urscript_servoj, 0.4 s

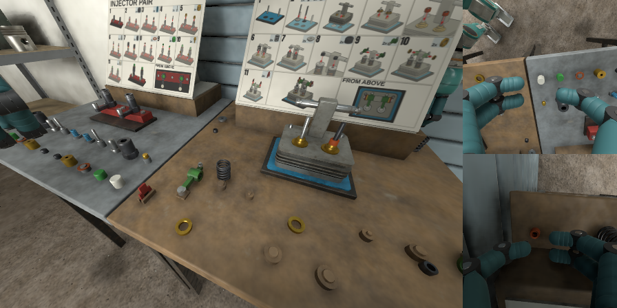R joints 56 83 -72 60 103 -65 -159, 434 -629 34, 5 -3 -100, -84 55 -6, 20, tips 0 -19 129, 12 18 130, -12 18 130. L joints 76 59 -61 113 87 -94 -70, 410 170 152, 0 0 -100, 76 65 0, 36, tips 0 27 129, 12 -25 131, -12 -26 131. Torso joints 485. Base. Head -17 40. Camera 190 -25 251, 73 -23 -64, -29 -96 0
servoj([0.9804, 1.4478, -1.2553, 1.0505, 1.7972, -1.1267, -2.7743]) # right
rq_move(215) # right
set_thumb([0.000, -0.019, 0.129]) # right
set_index([0.012, 0.018, 0.130]) # right
set_middle([-0.012, 0.018, 0.130]) # right
servoj([1.3274, 1.0237, -1.0613, 1.9804, 1.5171, -1.6334, -1.2193]) # left
rq_move(183) # left
set_thumb([0.000, 0.027, 0.129]) # left
set_index([0.012, -0.025, 0.131]) # left
set_middle([-0.012, -0.026, 0.131]) # left
set_torso([0.485])
set_base([0.000, 0.000, 0.0000])
set_head([-0.2980, 0.6964])

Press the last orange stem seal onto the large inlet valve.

servoj([0.9758, 1.4315, -1.2550, 1.0305, 1.7917, -1.1175, -2.7782]) # right
set_middle([-0.012, 0.017, 0.131]) # right
servoj([1.3271, 1.0236, -1.0614, 1.9795, 1.5173, -1.6331, -1.2200]) # left
rq_move(182) # left
set_base([0.000, 0.000, -0.0005])
set_head([-0.2960, 0.6964])
